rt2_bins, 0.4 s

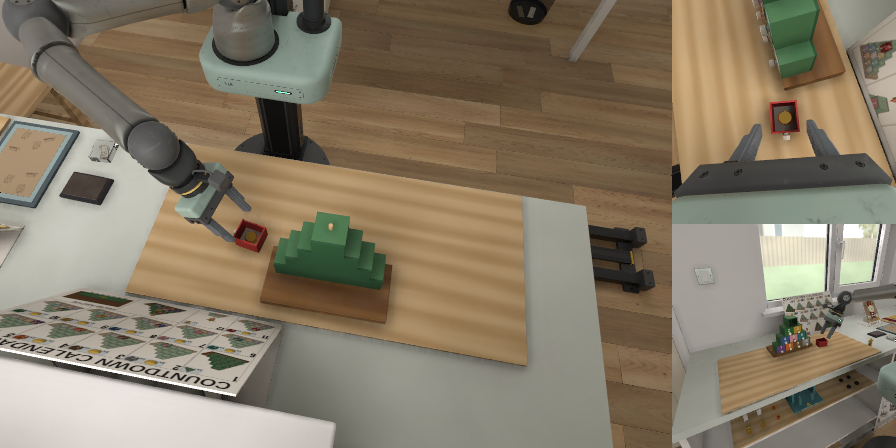R 512 112 76, 8 46 -88, 99 -17 0, 63. Base. Camera 855 366 819, -45 -7 -89, -18 98 2

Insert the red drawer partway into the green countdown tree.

0 128 127 127 129 128 129 108 128 128 128
